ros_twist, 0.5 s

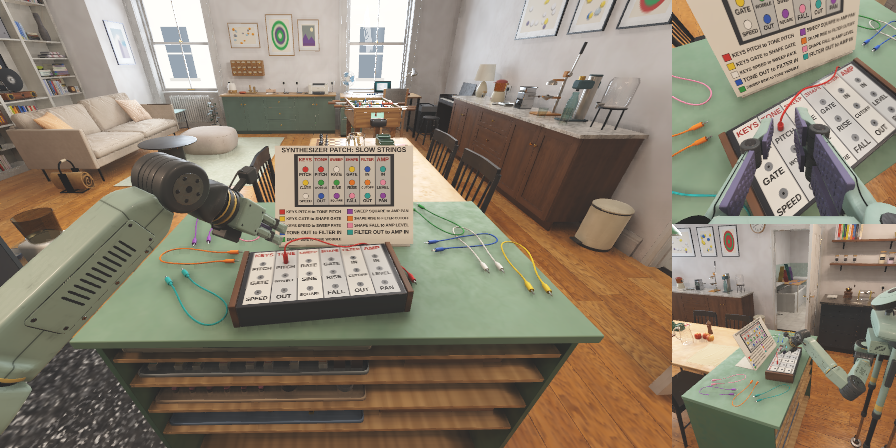R 741 124 178, 62 -34 -71, -47 -88 0, 24. Base. Head -1 31. Camera 246 -2 491, 86 -2 -51, -2 -100 0

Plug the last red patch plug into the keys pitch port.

twist: {linear: {x: 0.080, y: -0.183, z: 0.113}, angular: {x: -0.06, y: -0.14, z: 0.30}}
gripper: {position: 0.024}
cmd_vel: {linear: {x: 0.000, y: 0.000}, angular: {z: 0.000}}
head: {pan: 0.00, tilt: 0.00}
